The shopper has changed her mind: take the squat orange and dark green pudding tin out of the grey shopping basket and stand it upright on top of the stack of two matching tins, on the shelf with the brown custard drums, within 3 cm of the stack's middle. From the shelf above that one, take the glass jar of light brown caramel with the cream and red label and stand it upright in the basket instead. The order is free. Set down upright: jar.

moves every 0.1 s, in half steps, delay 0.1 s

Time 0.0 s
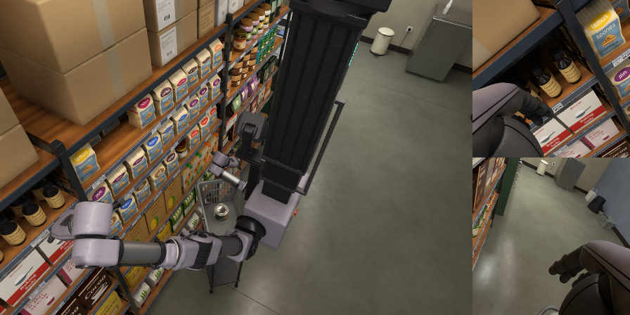C547 R522886582492599510579500561096t515488623i526605624m505606625r484606622l460602603e569858513 L419699357500600500589500455096t515512623i526394624m505394625r484394622l460398603e490710356

hold
Lt500502500i500498499m500499500
Lt500508497i501490495m500494497r500497499l500499500
Lt500517491i502480488m500487492r499489494l499494496
Lt500521487i503475482m500480486r498480487l498489492
Lt500518488i502479483m500480485r498479484l496482485
Lt500510492m500488490r499487489l496483483
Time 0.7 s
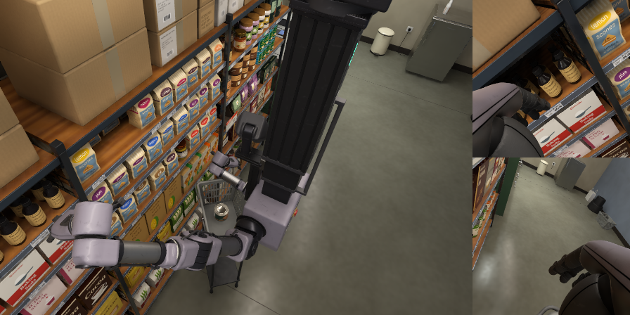C547 R522886582492599510579500561096t515488623i526605624m505606625r484606622l460602603e569858513 L419699357500600500589500455096t515531613i528375613m505378615r482379613l459392599e490710356

Lt500505495m500492492r499494494
Li500499498m500496496r499496495
hold
Ll499497496
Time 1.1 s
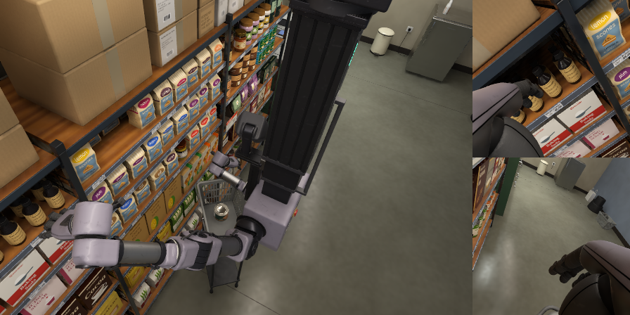C547 R522886582492599510579500561096t515488623i526605624m505606625r484606622l460602603e569858513 L419699357500600500589500455096t515538607i529368605m505367605r481369603l456379588e490710356

Rt500499500i500502499
Rt500492497i501510495m500506497r500503499l500501500
Rt500483491i502519489m500513492r499511494l499506496 Ll499497496
Rt500478487i503524483m500521486r498519487l498511492 Ll499497496
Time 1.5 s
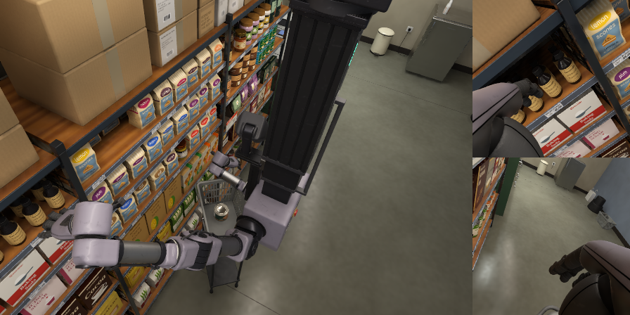C547 R522886582492599510579500561096t515481620i527611622m505612622r484610620l460602603e569858513 L419699357500600500589500455096t515538606i529368605m505367605r481367601l456378586e490710356

Rt500482488i502518486m500521484r498521484l496518485 Ll499497496
Rt500490492i501511488m500514488r499513489l496518483
Rt500495495i501506493m500507493r499507494
Rm500503497r499505495l499505494
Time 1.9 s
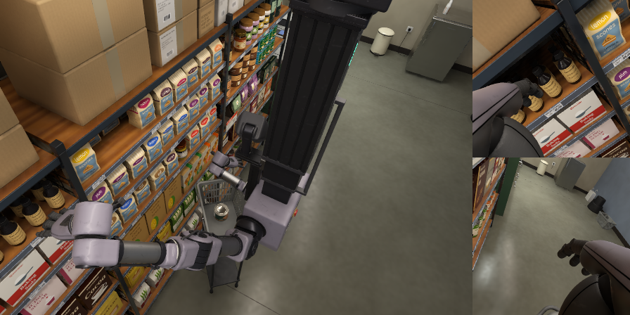C547 R522886582492599510579500561096t515464609i529630607m505632607r482629606l456620588e569858513 L419699357500600500589500455096t515538606i529368605m505367605r481367601l455375582e490710356

Rl499503496
hold
hold
Rl500501499 L497506497
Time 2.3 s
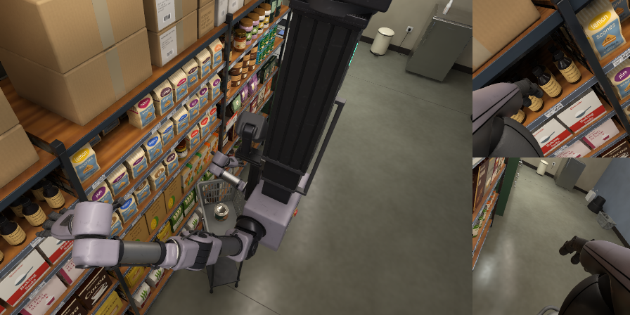C547 R522886582492599510579500561096t515462607i529632605m505633605r481633602l455625582e569858513 L419699357500600500589500455096t515538606i529368605m505367605r481367601l455375582e490710356

L492514491502502501500
L486524485506502502500
L482534479508504502500
L479544480508506502500
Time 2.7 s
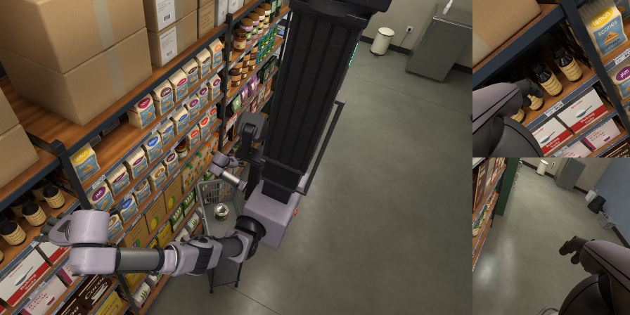C547 R522886582492599510579500561096t515462607i529632605m505633605r481633601l455625582e569858513 L416704354499600503588502453096t515538606i529368605m505367605r481367601l455375582e491712351

L476552484509506505500
L471562486510508508500
L470570494512510508500
L468582506514514509500
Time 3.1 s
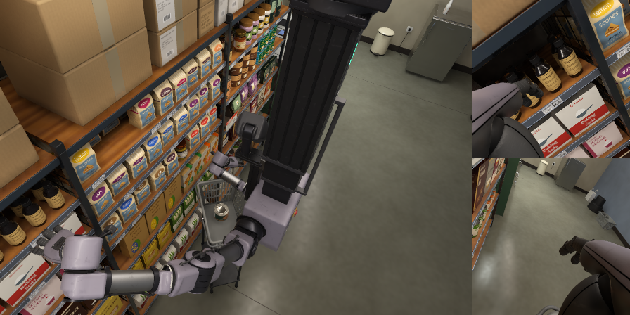C547 R522886582492599510579500561096t515462607i529632605m505633605r481633601l455625582e569858513 L410717352495599511585510448096t515538606i529368605m505366605r481367601l455375582e494720340

L470592520513516506500
L474612534511518504500
L481644546509520497500
L493684559502524486500
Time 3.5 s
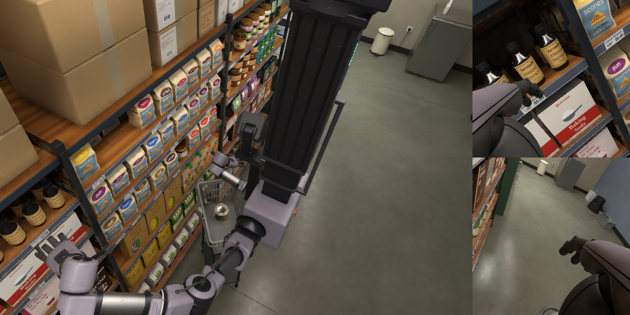C547 R522886582492599510579500561096t515462607i529632605m505633605r481633601l455625582e569858513 L404742359496598520577516438096t515538606i529368605m505366605r481367601l455375582e494736328

L510712560494526475500
L530734556485528468500
L551738548478528463500
L566728543474526464500
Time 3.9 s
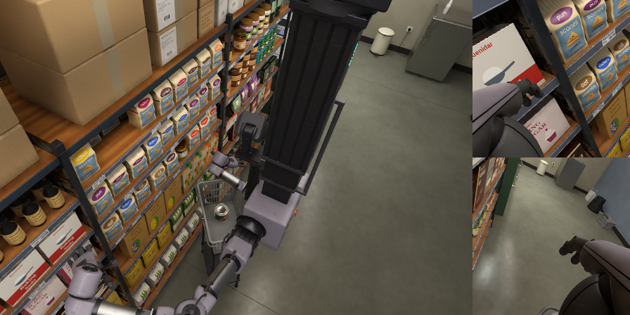C547 R522886582492599510579500561096t515462607i529632605m505633605r481633601l455625582e569858513 L411792371521597508564493424096t515538606i529368605m505366605r481367601l455375582e487763322

L577714540471526467500e487626502
L586700541471526472500
L587676541473524479500
L587654543476522484500
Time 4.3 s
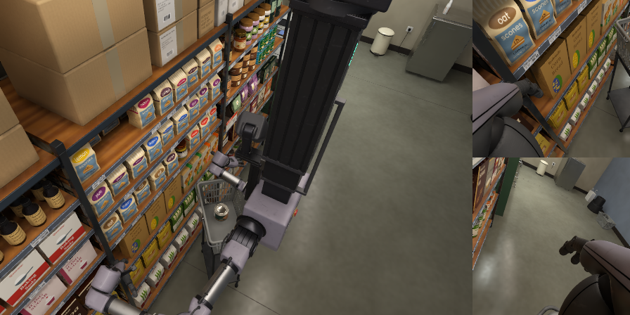C547 R522886582492599510579500561096t515462607i529632605m505633605r481633601l455625582e569858513 L430834379540590483545465418096t515538606i529368605m505366605r481367601l455375582e485790324

L584634544478520489500
L574610543481516494500
L566592543484514497500
L556572540487510500500
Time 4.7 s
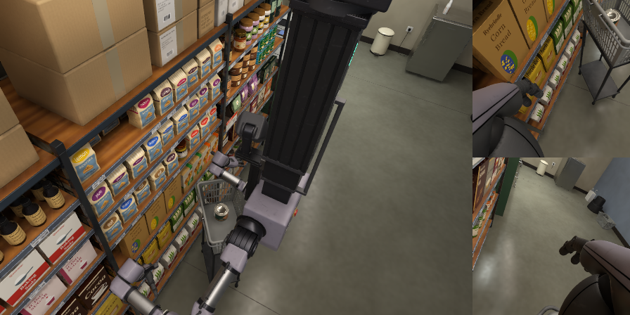C547 R522886582492599510579500561096t515462607i529632605m505633605r481633601l455625582e569858513 L445857386542584466533451419096t515538606i529368605m505366605r481367601l455375582e488808329

L553562538489508503500
L544550533491506503500
L533536528492504504500
L526526523495502503500
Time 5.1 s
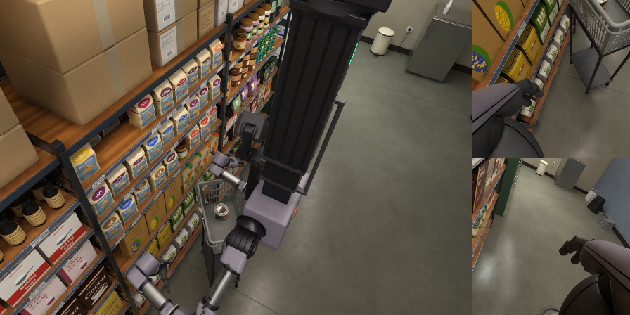C547 R522886582492599510579500561096t515462607i529632605m505633605r481633601l455625582e569858513 L456871394539581456529444422096t515538606i529368605m505366605r481367601l455375582e495826337

L520516517497500503500
L511510510
hold
hold
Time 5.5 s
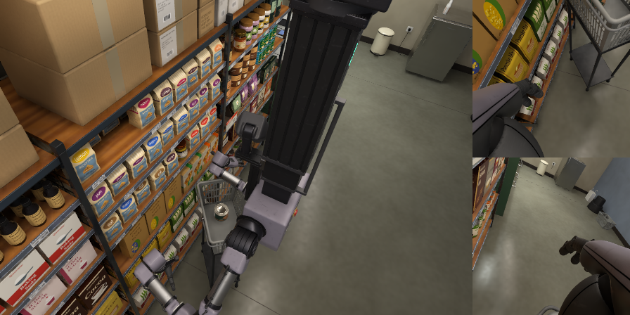C547 R522886582492599510579500561096t515462607i529632605m505633605r481633601l455625582e569858513 L459873396537581455530444423096t515538606i529368605m505366605r481367601l455375582e497830339

hold
B500496498
B500488494
B499476489
B498465485
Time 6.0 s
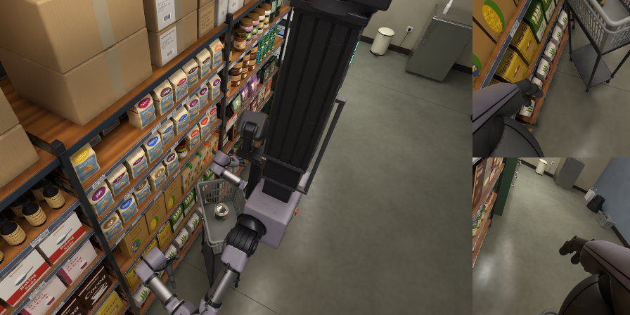C547 R525886585492599510580500560096t515462607i529632605m505633605r481633601l455625582e570858515 L460873400537581455529444423096t515538606i529368605m505366605r481367601l455375582e497830341

B497455480
B497447476
B497441473
B497436471
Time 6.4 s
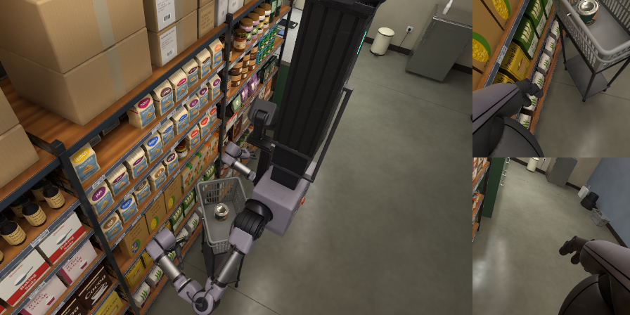C547 R548886608493599511584500554096t515462607i529632605m505633605r481633601l455625582e589858536 L469873428533581452523444421096t515538606i529368605m505366605r481367601l455375582e502830368

B496433470
B496434471
B496435471
L500500500 B496439472
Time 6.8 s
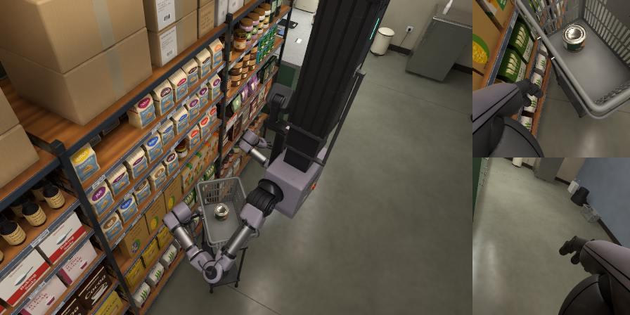C547 R578886633494599511589500546096t515462607i529632605m505633605r481633601l455625582e612858558 L484873462529581449516444419096t515538606i529368605m505366605r481367601l455375582e511830398

B496444474
B497453478
B498461482
B499471487
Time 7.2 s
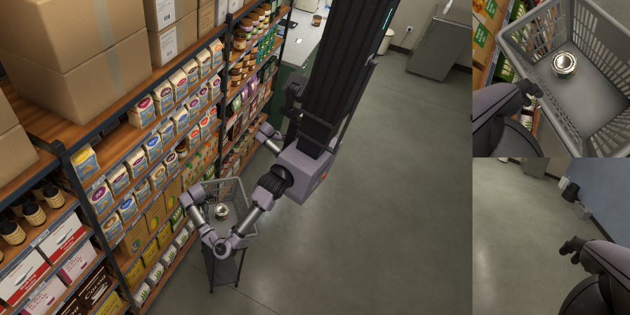C547 R600886649495599512591500541096t515462607i529632605m505633605r481633601l455625582e627858570 L495873484526581448511444418096t515538606i529368605m505366605r481367601l455375582e518830417

B500481492
hold
hold
hold
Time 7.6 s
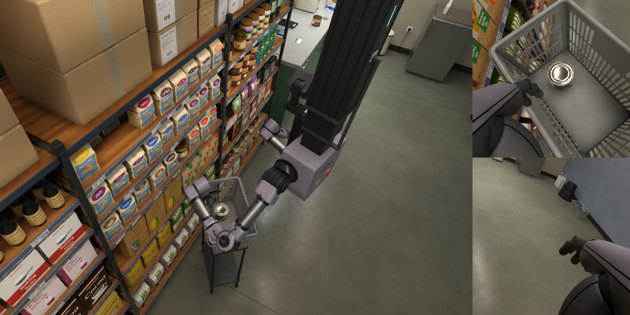C547 R607886654495599511592500539096t515462607i529632605m505633605r481633601l455625582e635858576 L499873491525581447509444418096t515538606i529368605m505366605r481367601l455375582e521830426

hold
hold
hold
hold
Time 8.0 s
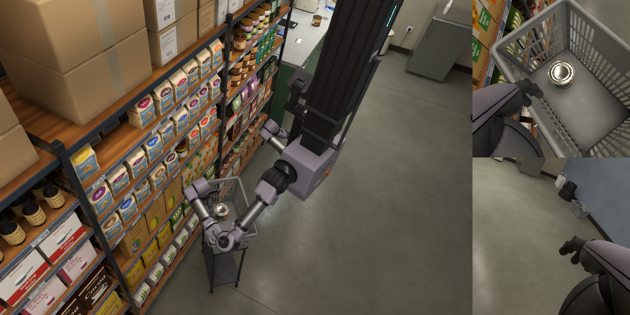C547 R607886654495599512592500539096t515462607i529632605m505633605r481633601l455625582e635858576 L499873491525581447509444418096t515538606i529368605m505366605r481367601l455375582e521830425

R492500498498492506500t500501501i499496504m500496504r500496504l501497504 L508516521508500502500t500498501i500503503m500504503r500503504l501503504
R485500495494482511500t500505503i499492507m500493506r501493507l501494508 L515534545516500508500t500494504i499507507m500507507r501506507l501506508
R480500491491474516500t500508507i499489509m500490509r501490509l502491510 L521548564522500509500t500492508i499510509m500510509r501510509l502509510
R476498490490472518500t500511509i499489509m500489509r501489509l502491510 L522554573526498511500t500490509i499511509m500511509r501511509l502509510
